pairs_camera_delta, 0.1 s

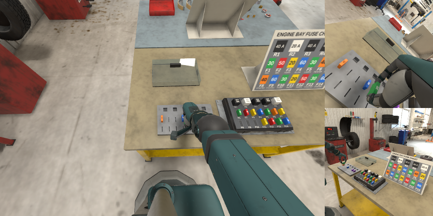R 98 51 540, 0 47 88, -3 -88 47, 14, tips 15 26 124, 15 65 125, 7 45 63. Base. Head 88 62. Camera 613, 0 -47 -88

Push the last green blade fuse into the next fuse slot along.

position x=+0 y=+0 z=+0 rotation rx=+0.0 ry=-0.1 rz=+0.0 grip=-14 thumb thumb_x=+1 thumb_y=+11 thumb_z=-2 index index_x=+1 index_y=-11 index_z=-3 middle middle_x=+0 middle_y=+0 middle_z=+0 | base forward=+16 left=+0 turn_left=+0.0
